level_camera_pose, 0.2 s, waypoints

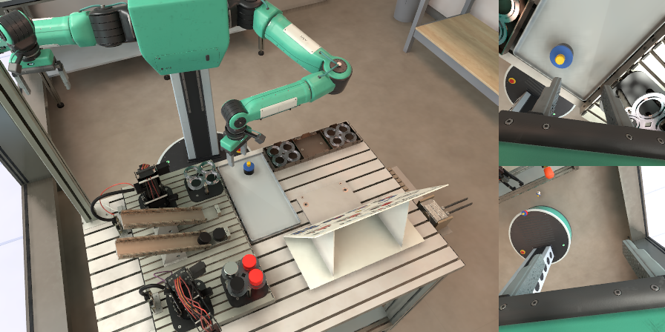R -644 757 922, -1 100 1, -98 -1 -21, 110. L -57 1014 843, 0 100 0, -62 0 -78, 57. Base. Camera 1926, -1 78 62, 100 1 0
R339689480499600501402499479110 L486754461500600500438500422057 B500500500

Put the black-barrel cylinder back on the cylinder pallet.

L493758465500600501434501425057
